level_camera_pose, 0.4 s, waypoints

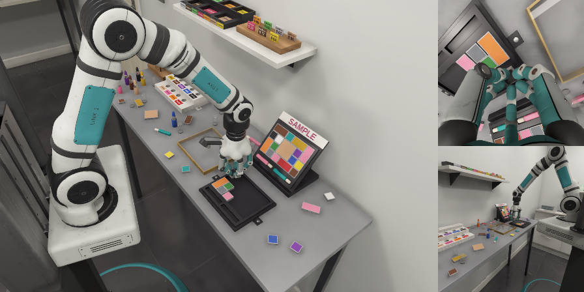R 53 773 741, 0 100 0, 82 0 58, 18, tips 0 -17 145, 16 -5 146, 9 14 144, -9 14 145, -17 -6 146. Base. Camera 826, 0 67 74, 100 0 0
R513693435500600500582500558018t500500500i500500500m500500500r500500500l500500500 B500500500

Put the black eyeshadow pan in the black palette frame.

R512697435499600498582502558017t500499500i497501498m501499500r500499499l503501498
